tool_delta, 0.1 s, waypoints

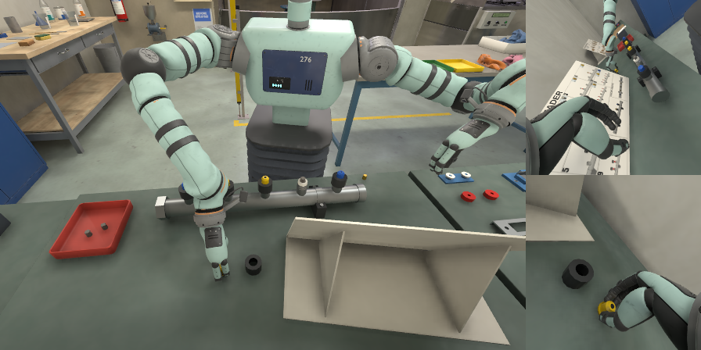R -91 512 272, 0 100 0, 15 0 -99, 12, tips 12 25 104, 20 50 105, 5 50 105. L 412 339 426, 0 100 0, 87 0 49, 24, tips 12 -21 104, 20 -58 105, 6 -58 105. Base. Camera 528, 0 65 76, 100 0 0

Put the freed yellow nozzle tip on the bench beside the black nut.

R500500500500500500488t500503499i500499500m500499500 L500501501500501500501t500500500i500499500m500500500 B500500500
